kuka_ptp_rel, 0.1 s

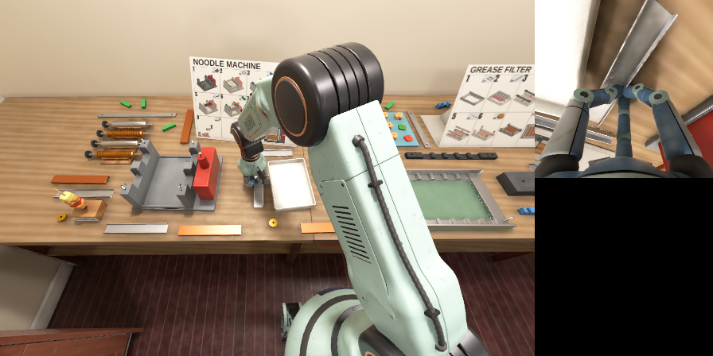R joints -29 46 96 -4 35 -59, 465 260 11, 0 0 -100, -1 100 0, 0, tips 0 -9 144, 5 3 144, -5 3 144. Torso joints 321. Base. Head 0 57. Camera 37 210 696, 54 0 -84, 0 -100 0

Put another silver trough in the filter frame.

PTP_REL {A1 -0.01, A2 -0.64, A3 0.21, A4 0.05, A5 0.41, A6 -0.04}
GRIP(23.7)
